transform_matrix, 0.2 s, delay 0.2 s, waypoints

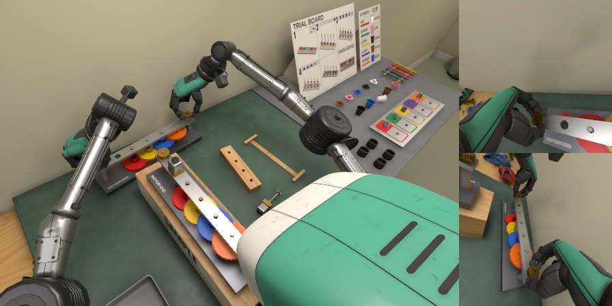R 735 -125 96, 0 0 -100, 50 87 0, 21, tips 15 28 125, 24 65 125, 6 65 125, -10 40 65, -21 39 58. L 703 163 95, 0 0 -100, -74 -67 0, 21, tips 15 -28 124, 24 -65 126, 6 -64 125, -10 -41 64, -21 -40 58. Base. Camera 201 189 621, 48 -46 -75, -62 -78 8
right matrix: -0.869 0.496 -0.004 0.735 0.496 0.869 0.002 -0.125 0.005 -0.001 -1.000 0.096; gripper: 0.021; thumb: 0.015 0.028 0.125; index: 0.024 0.065 0.125; middle: 0.006 0.065 0.125; ring: -0.010 0.040 0.065; little: -0.021 0.039 0.058
left matrix: 0.673 -0.739 0.000 0.703 -0.739 -0.673 0.001 0.163 0.000 -0.001 -1.000 0.095; gripper: 0.021; thumb: 0.015 -0.028 0.124; index: 0.024 -0.065 0.126; middle: 0.006 -0.064 0.125; ring: -0.010 -0.041 0.064; little: -0.021 -0.040 0.058
base: 0.000 0.000 0.000

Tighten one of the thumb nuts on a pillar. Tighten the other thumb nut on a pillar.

right matrix: -0.390 0.921 0.000 0.735 0.921 0.390 -0.002 -0.125 -0.002 -0.001 -1.000 0.096; gripper: 0.006; thumb: 0.016 0.043 0.121; index: 0.023 0.059 0.123; middle: 0.006 0.057 0.123; ring: -0.010 0.040 0.059; little: -0.021 0.040 0.053
left matrix: 0.006 -1.000 -0.001 0.703 -1.000 -0.006 -0.002 0.164 0.002 0.001 -1.000 0.096; gripper: 0.006; thumb: 0.016 -0.038 0.121; index: 0.023 -0.056 0.123; middle: 0.006 -0.058 0.122; ring: -0.010 -0.040 0.059; little: -0.021 -0.040 0.053
